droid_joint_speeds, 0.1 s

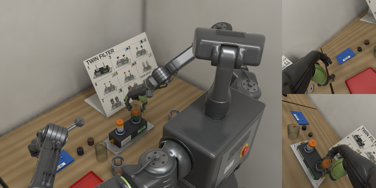R joints 108 46 -124 121 -128 45 -111, 460 -133 955, -1 0 -100, 91 41 0, 42, tips 15 19 124, 24 76 125, 7 76 125, -10 40 64, -21 39 57. L joints 85 79 -83 125 62 -67 51, 443 316 1024, 0 0 -100, -100 1 0, 35, tips 15 -22 124, 24 -72 125, 7 -72 126, -10 -40 66, -21 -39 60. Torso joints 455. Base. Camera -261 610 1862, 53 -57 -62, -73 -68 1

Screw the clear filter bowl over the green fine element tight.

[-0.28, -0.57, 0.37, 0.01, 0.00, 1.72, 2.01, 0.71, 0.002, 0.013, 0.006, -0.008, -0.023, -0.006, -0.007, -0.022, -0.002, 0.000, -0.001, -0.012, 0.004, -0.010, -0.012, 0.00, -0.01, 0.00, 0.00, 0.00, -0.01, 0.01, 0.63, 0.000, 0.000, 0.000, 0.000, 0.000, 0.000, 0.000, 0.000, 0.000, 0.000, 0.000, 0.000, 0.000, 0.000, 0.000, 0.000, 0.000, 0.000, 0.00]
